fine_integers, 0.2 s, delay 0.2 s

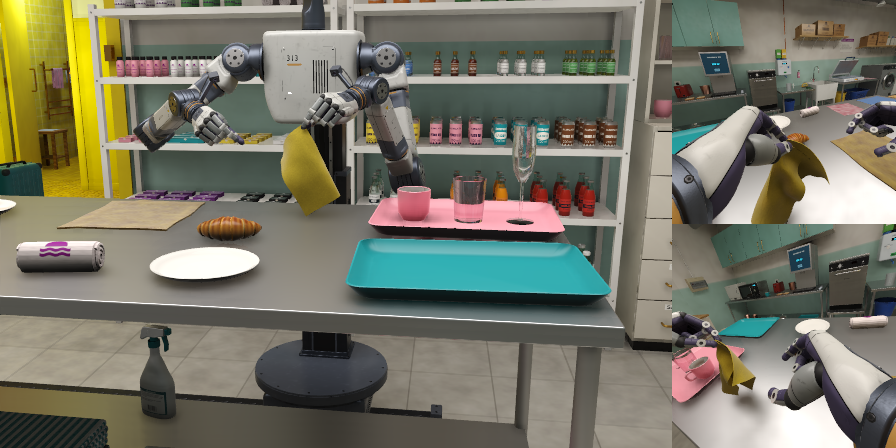R 485 -113 1088, 6 80 -60, 97 9 22, 32, tips 15 14 124, 15 79 126, 7 43 74, -10 41 66, -22 39 59. L 488 68 1120, 30 -65 -70, -91 2 -42, 0, tips 17 -50 123, 15 -63 125, 7 -45 62, -10 -43 56, -22 -41 51. Base. Camera 2134 417 1288, -96 -16 -24, -17 99 -1
48530,-11265,108820,-15342,-18768,-9974,3186,1495,1436,12438,1526,7937,12572,666,4308,7395,-991,4050,6622,-2175,3921,5926,48842,6796,111962,17389,-20985,11177,0,1719,-5014,12293,1523,-6341,12450,656,-4493,6233,-976,-4259,5569,-2187,-4150,5081,0,0,0

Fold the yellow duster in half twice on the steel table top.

50987,-8567,109072,-16953,-16582,-10704,3221,1508,1412,12438,1529,7956,12573,666,4312,7344,-993,4053,6637,-2155,3922,5928,51015,7401,112419,20930,-18846,11865,0,1984,-8020,10496,2075,-3391,11062,654,-4467,6307,-1069,-4222,5585,-2119,-4068,5156,-1,-22,1
